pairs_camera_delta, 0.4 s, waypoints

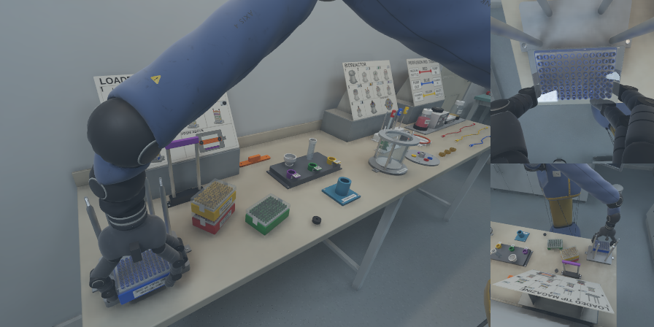R -209 247 507, -5 86 51, 90 -18 40, 101, tips 0 -63 176, 15 75 177, -15 45 178. Base. Camera 542, 4 -86 -50

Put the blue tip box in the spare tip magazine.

position x=-19 y=-14 z=+34 rotation rx=+0.7 ry=+0.1 rz=+0.0 grip=-15 thumb thumb_x=+0 thumb_y=+20 thumb_z=-1 index index_x=+0 index_y=-35 index_z=+1 middle middle_x=+0 middle_y=+0 middle_z=+0
